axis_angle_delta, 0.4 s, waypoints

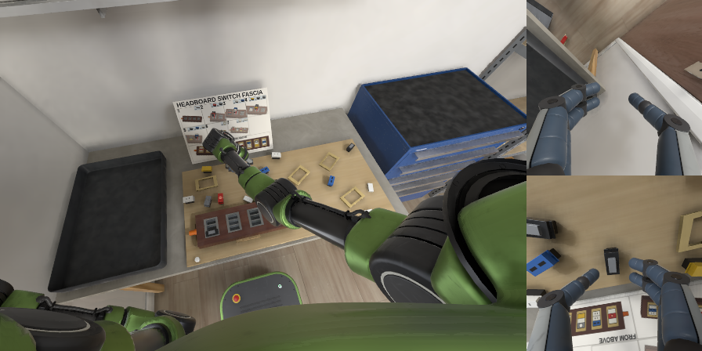R 641 -36 68, 13 1 -99, 12 99 2, 41, tips 0 -30 145, 12 29 147, -12 28 147. L 159 570 248, 2 24 -97, -75 64 14, 40, tips 0 29 146, 12 -28 147, -12 -28 147. Base. Head -14 59. Camera 99 -14 879, 50 -12 -86, -24 -97 0

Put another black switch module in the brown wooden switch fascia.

right position: -0.1 -0.2 -2.5; rotation: 0.30 -0.59 -0.75 0.5; gripper: 4.2; thumb: 0.0 0.0 0.0; index: 0.0 0.0 0.0; middle: 0.0 0.0 0.0
left rotation: 1.00 -0.07 -0.04 0.1; thumb: 0.0 0.1 0.0; index: 0.0 0.0 0.0; middle: 0.0 0.0 0.0
base: 0.0 0.0 0.0
head: 0.2 0.0
